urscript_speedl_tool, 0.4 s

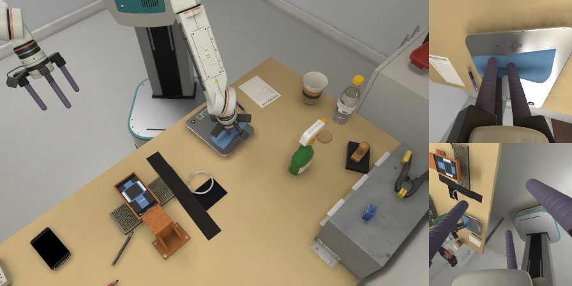R -500 741 664, 28 91 -32, -95 22 -24, 116. L 35 945 689, 16 95 27, -62 31 -73, 23. Camera 980, -3 83 55, 100 3 0

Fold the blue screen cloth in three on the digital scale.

speedl(in_tool([0.001, 0.001, 0.000, 0.00, 0.00, 0.00]), a=5) # right
rq_move(0) # right
speedl(in_tool([0.008, 0.005, -0.008, 0.32, -0.05, 0.00]), a=5) # left
rq_move(209) # left
